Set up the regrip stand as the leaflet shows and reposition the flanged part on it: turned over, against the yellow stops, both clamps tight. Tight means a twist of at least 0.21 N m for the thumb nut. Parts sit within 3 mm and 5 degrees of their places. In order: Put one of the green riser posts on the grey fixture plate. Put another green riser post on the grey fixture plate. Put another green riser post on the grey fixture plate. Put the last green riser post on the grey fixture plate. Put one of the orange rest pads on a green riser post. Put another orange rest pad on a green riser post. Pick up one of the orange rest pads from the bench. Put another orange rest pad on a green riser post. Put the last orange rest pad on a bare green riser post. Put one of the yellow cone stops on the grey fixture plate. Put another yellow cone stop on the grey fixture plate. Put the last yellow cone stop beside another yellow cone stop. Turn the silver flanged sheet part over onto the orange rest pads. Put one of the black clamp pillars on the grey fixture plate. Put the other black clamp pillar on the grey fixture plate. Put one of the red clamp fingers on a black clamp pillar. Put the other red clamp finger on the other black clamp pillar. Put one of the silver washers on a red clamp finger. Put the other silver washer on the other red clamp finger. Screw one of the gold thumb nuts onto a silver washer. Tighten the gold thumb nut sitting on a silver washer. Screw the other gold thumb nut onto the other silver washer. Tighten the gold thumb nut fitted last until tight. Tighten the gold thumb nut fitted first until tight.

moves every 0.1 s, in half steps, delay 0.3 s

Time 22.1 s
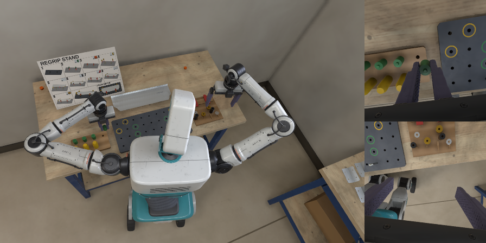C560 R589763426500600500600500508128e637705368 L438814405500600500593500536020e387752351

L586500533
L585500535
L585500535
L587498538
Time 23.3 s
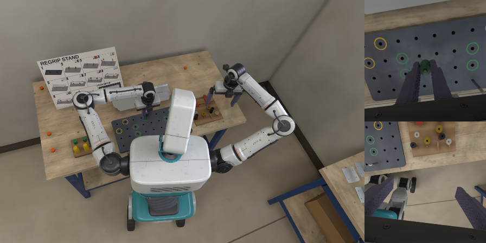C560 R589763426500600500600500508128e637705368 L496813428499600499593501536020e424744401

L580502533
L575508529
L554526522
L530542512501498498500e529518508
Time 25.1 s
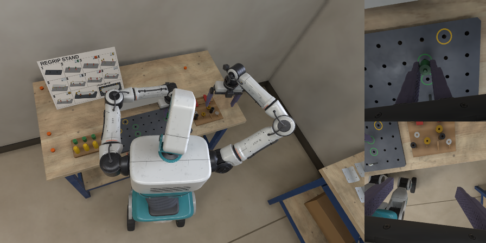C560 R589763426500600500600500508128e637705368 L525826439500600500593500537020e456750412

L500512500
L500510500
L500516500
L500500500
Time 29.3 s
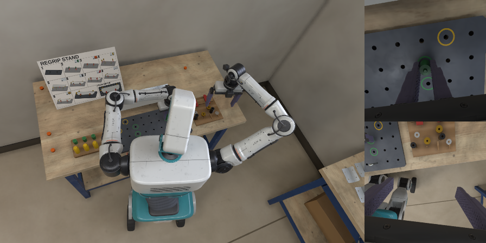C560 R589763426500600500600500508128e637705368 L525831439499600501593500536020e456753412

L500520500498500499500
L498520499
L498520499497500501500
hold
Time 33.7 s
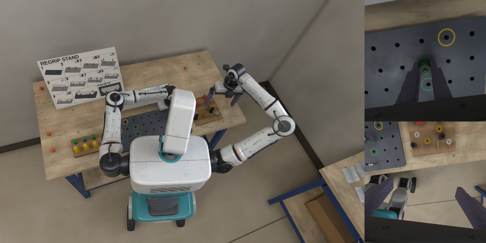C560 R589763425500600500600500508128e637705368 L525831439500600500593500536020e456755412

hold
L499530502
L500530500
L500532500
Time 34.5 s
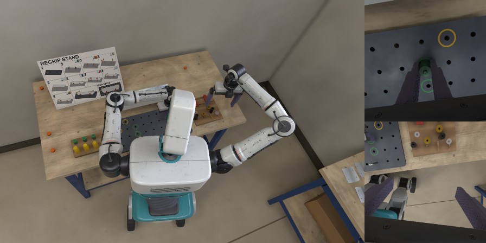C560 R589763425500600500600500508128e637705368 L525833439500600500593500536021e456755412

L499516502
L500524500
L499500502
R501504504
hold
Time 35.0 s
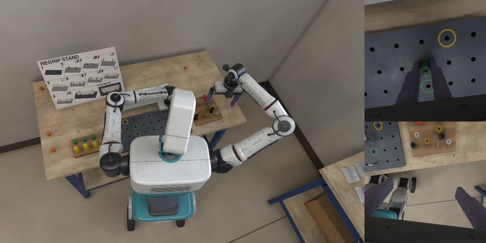C560 R589763426500600500600500508128e637705368 L525833439499600499593501536020e456756412

hold
hold
hold
hold
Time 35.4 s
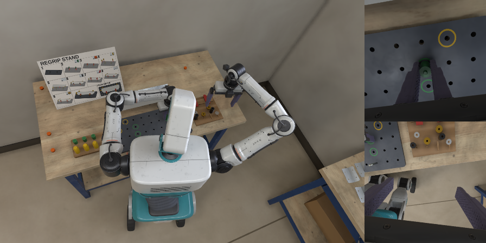C560 R589763426500600500600500508128e637705368 L525833439500600499593501536020e456756412

hold
hold
L499498502
hold
L500498500
L500498500
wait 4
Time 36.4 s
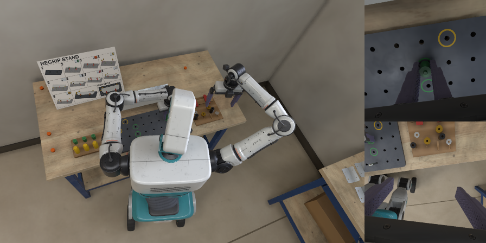C560 R589763426500600500600500508128e637705368 L525833439500600499593500536020e456756412

hold
L500502500
L500504500
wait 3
L500502500500500500516
hold
hold
R500500500
hold
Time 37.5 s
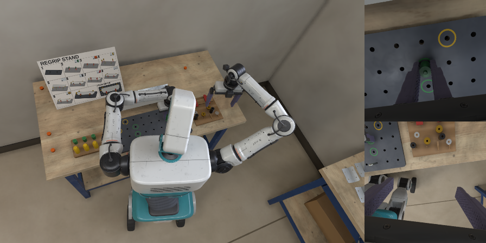C560 R589763426500600500600500508128e637705368 L525833439500600500593500536020e456756412

hold
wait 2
L500478500
L500456500
L496434499
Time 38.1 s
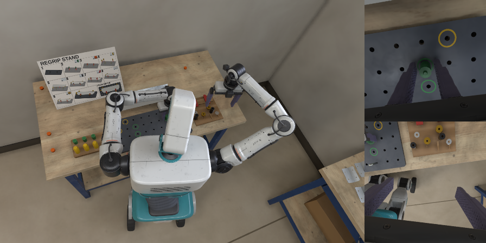C560 R589763426500600500600500508128e637705368 L525833439500600500593500536036e456756412

L491426497
L477438492
L461458485e461472491
L441478476
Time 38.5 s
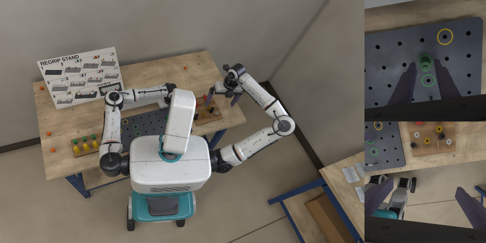C560 R589763426500600500600500508128e637705368 L525827439500600500593500536036e455752412

L425494471
L422500469
L422502467
L419502466e423498466
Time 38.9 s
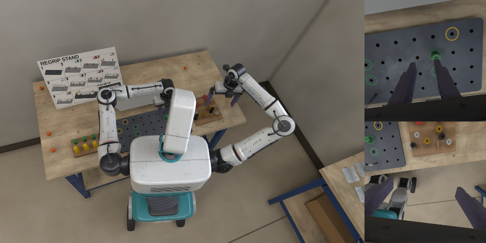C560 R589763426500600500600500508128e637705368 L516815436500600500593500536036e446746410

L417500466
L417498466
L419500466
L420500467
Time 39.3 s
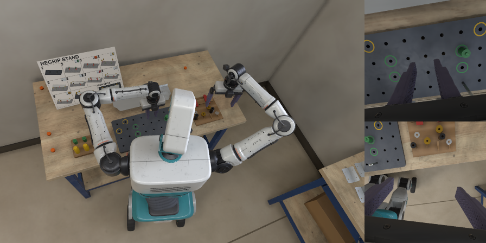C560 R589763426499600500600501508128e637705368 L499815429500600500593500536036e428746404

L420500467
L420500467e440500435
L420500467
L420500467
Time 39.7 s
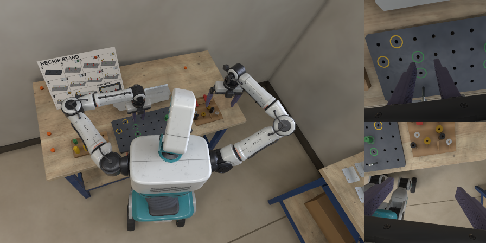C560 R589763426500600500600500508128e637704368 L481814422500600500593500536036e412747393

L421500465
L419502466
L418502468
L420502467
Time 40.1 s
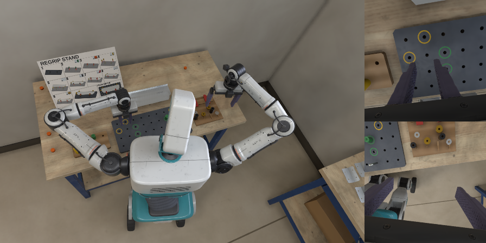C560 R589763426500600500600501508128e637705368 L463814415500600500593500536036e398749377

L422500467
L420500467
L420502469
L422506467
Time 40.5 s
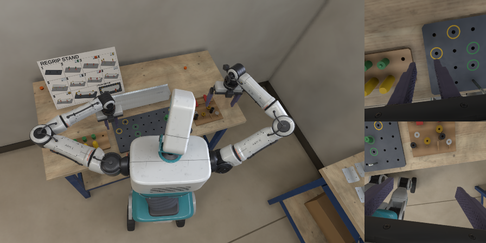C560 R589763426500600500600500508128e637705368 L445815408500600500593500536036e389752358

L430514470
L453532482
L477548492
L492544497
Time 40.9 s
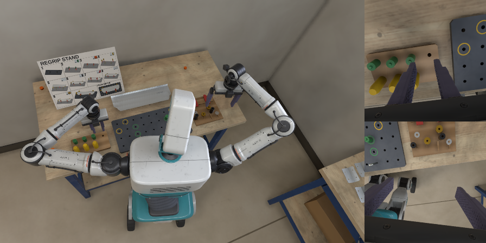C560 R589763426500600500600501508128e637705368 L428815401500600500593500536036e385755340

L500534500
L500528500
L500526500
L502522501
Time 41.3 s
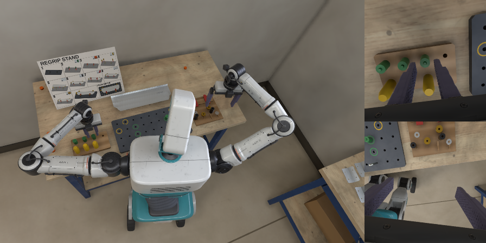C560 R589763426500600500600500508128e637705368 L421824398500600499593500536036e385756333

L502516501
L502512501
L500508500
hold
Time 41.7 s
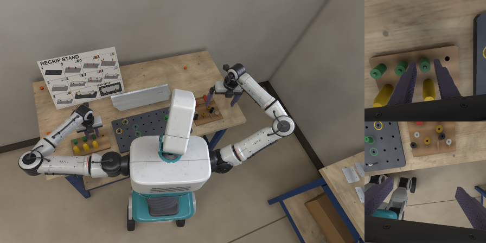C560 R589763426500600500600500508128e637705368 L421829398500600499593500536036e385757333

hold
hold
L500500500500500500464
hold
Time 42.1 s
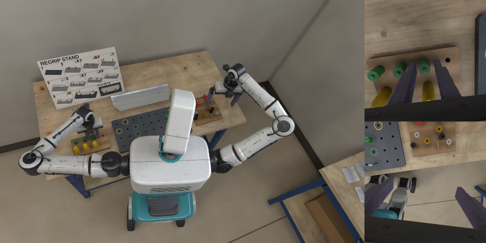C560 R589763426500600500600500508128e637705368 L422831398500600500593500536036e385757333

hold
hold
hold
hold
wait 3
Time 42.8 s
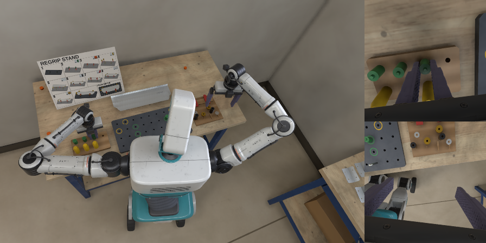C560 R589763426500600500600500508128e637705368 L422831398500600499593500536020e385757333

hold
L500492500
L500484500
L500468500
L499454502
L505440504
L517436506
L542452512
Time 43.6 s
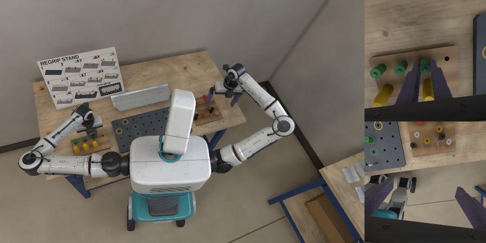C560 R589763426500600500600500508128e637705368 L422827398500600500593500536020e385757333

L565474520e502482562
L580490525
L587498525e512480582
L589502524
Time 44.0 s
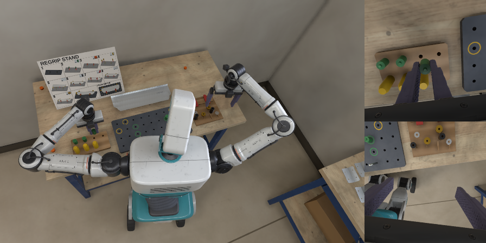C560 R589763426500600500600500508128e637705368 L426815400500600500593500536020e385755338

L587498525
L587502523
L589502524e537484584
L589500524
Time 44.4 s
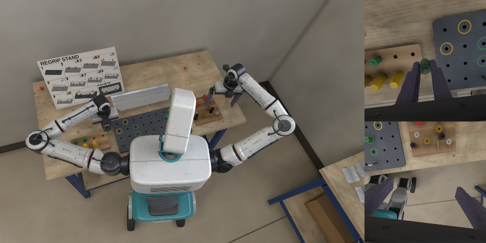C560 R589764426500600500600500508128e637704368 L444814405499600499593501536020e388751356

L588498526
L587500525
L587502525
L587502525e566488567
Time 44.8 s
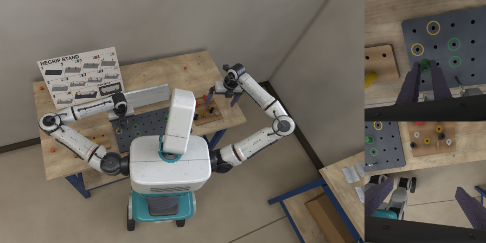C560 R589763426500600500600500508128e637705368 L464814410499600499593501536020e398748376

L588502526
L588502526
L587504525
L587500525
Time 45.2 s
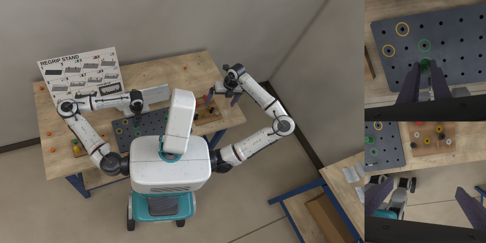C560 R589763426500600500600500508128e637705368 L483814415499600499593501536020e412746393

L588500526
L588498526e582494532
L588498526
L587500525
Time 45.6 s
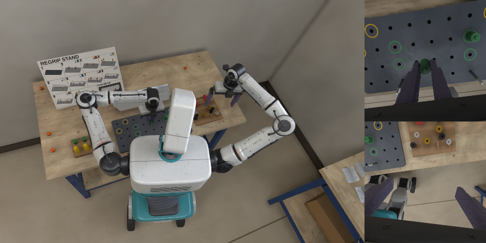C560 R589763426500600500600500508128e637704368 L502815420499600499593501536020e430746405

L579506522
L554526516
L529544508
L511544504
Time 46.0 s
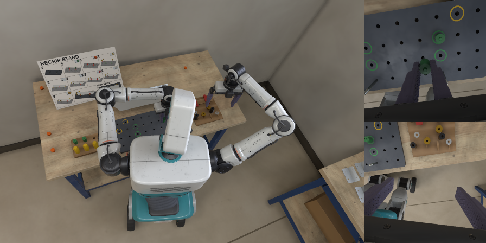C560 R589763426500600500600500508128e637705368 L522815426499600499593501536020e449745411

L502536501
L500526500
L499518497e500502500
L499510497
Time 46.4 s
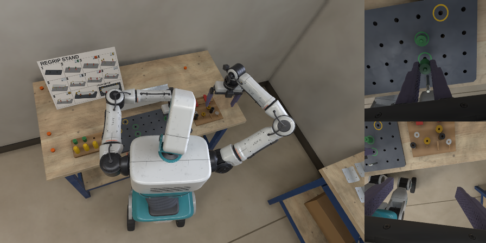C560 R589763426500600500600500508128e637705368 L530822428499600499593501536020e457750412

hold
hold
hold
L498502499
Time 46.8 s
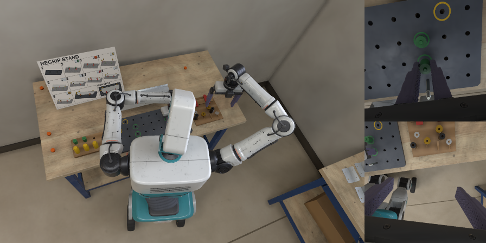C560 R589763426500600500600500508128e637705368 L530827428500600500593500536020e457751412

L498506499
L498506499
L500504500
L500504500
L500508500
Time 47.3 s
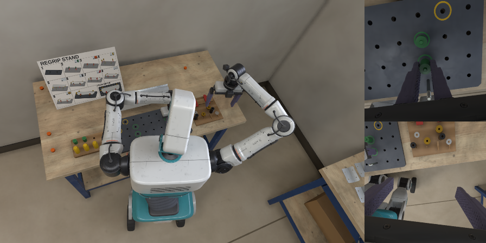C560 R589763426500600500600500508128e637705368 L529827427500600499593500536020e457752412

L500512500
L500500500
hold
hold
hold
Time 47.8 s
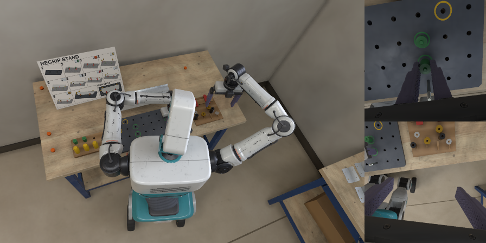C560 R589763425500600500600500508128e637705368 L529828427500600500593500536020e457752412

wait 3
L500502500
L500504500
L500506500
L500508500
hold
hold
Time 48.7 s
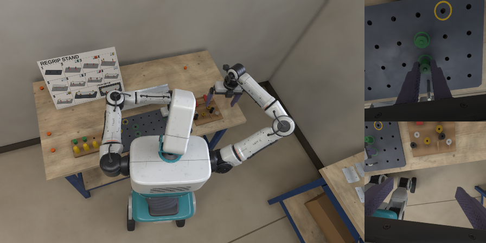C560 R589763426500600500600500508128e637705368 L529828427500600500593500536020e457752412

hold
L500506500
L501506498
hold
L498506499
hold
L497508501
hold
L499506502
L501508504
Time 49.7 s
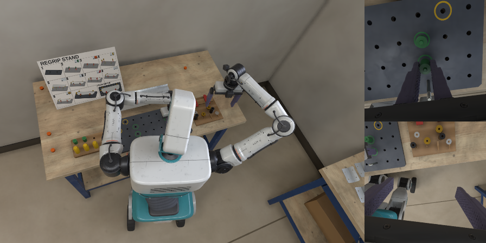C560 R589763426500600500600500508128e637705368 L529828427500600500593500536020e456752412

hold
L502506501
hold
L504506501
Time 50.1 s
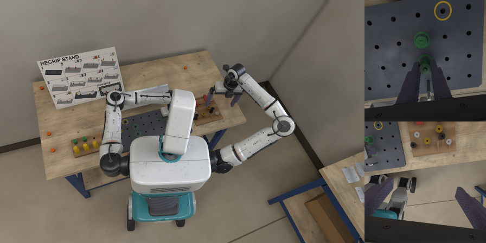C560 R589763425500600500600500508128e637705368 L529828428500600499593501536020e457752412

L503506499
L503506497
L501508496
L499506496
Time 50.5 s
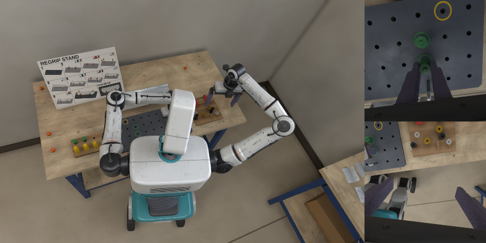C560 R589763426500600500600500508128e637705368 L530828428499600500593501536020e457752412

L496506494
hold
L500504500
L500504500
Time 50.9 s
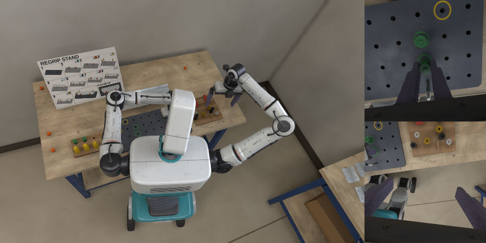C560 R589763426500600500600500508128e637705368 L530828427500600500593500536020e457752412

L500506500500500500500
L500508500
L502508501501500498500
L502510501
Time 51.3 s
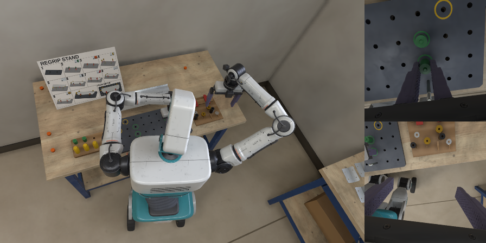C560 R589763426500600500600500508128e637705368 L529829427500600500593500536020e457753412

L500510500
L500510500
L500512500
L500514500
